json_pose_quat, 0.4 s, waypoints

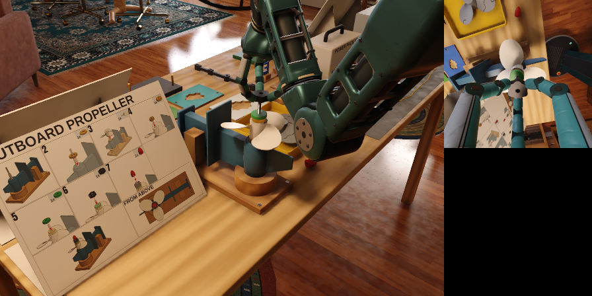R 516 -36 270, 0 0 -100, -93 37 0, 29, tips 0 -23 151, 20 11 151, -20 11 152. Base. Camera -204 387 674, 76 -35 -55, -41 -91 0
{"arm": {"position": [0.516, -0.036, 0.270], "rotation": [0.001, 0.562, -0.827, 0.000], "gripper": 0.029, "thumb": [0.000, -0.023, 0.151], "index": [0.020, 0.011, 0.151], "middle": [-0.020, 0.011, 0.152]}, "base": [0.000, 0.000, 0.000]}

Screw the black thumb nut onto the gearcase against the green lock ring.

{"arm": {"position": [0.518, -0.036, 0.268], "rotation": [0.000, 0.569, -0.822, 0.003], "gripper": 0.014, "thumb": [0.000, -0.012, 0.147], "index": [0.007, 0.003, 0.145], "middle": [-0.006, 0.003, 0.144]}}
